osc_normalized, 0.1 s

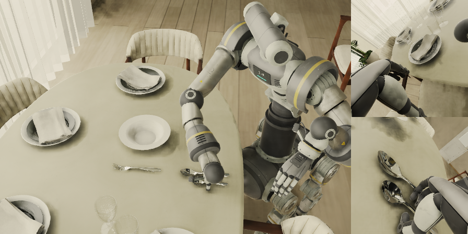R 544 63 749, 0 0 -100, -64 -77 0, 17, tips 14 19 91, 14 59 92, 5 36 62, -8 34 55, -18 33 50. L 500 358 1013, 0 0 -100, -100 0 0, 81, tips 13 10 103, 18 -89 104, 3 -90 105, -11 -90 102, -24 -88 86. Camera 1192 727 1885, -45 -61 -65, -80 60 -1

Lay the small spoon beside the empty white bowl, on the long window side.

[-0.009, -0.007, 0.004, 0.000, 0.000, 0.000, 0.63, 0.000, 0.012, 0.000, 0.001, -0.013, 0.000, 0.000, 0.000, 0.000, 0.000, 0.000, 0.000, 0.000, 0.000, 0.000, 0.000, 0.000, 0.000, 0.000, 0.000, 0.000, -1.00, 0.000, 0.000, 0.000, 0.000, 0.000, 0.000, 0.000, 0.000, 0.000, 0.000, 0.000, 0.000, 0.000, 0.000, 0.000]
